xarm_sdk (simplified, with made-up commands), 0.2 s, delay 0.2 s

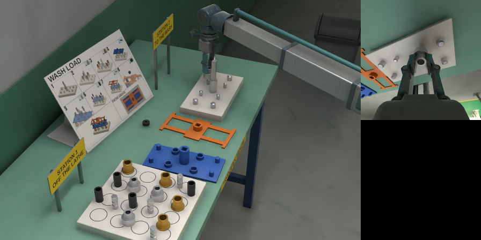R 868 -498 76, -1 0 -100, -42 -91 1, 25. Base. Camera 464 1264 1138, 23 -77 -59, -96 -28 0
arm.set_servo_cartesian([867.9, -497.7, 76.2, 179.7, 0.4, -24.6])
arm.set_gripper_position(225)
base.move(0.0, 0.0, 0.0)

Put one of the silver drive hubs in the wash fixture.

arm.set_servo_cartesian([866.1, -496.2, 69.6, 179.7, 0.4, -24.6])
arm.set_gripper_position(0)
base.move(0.0, -0.3, 0.0)
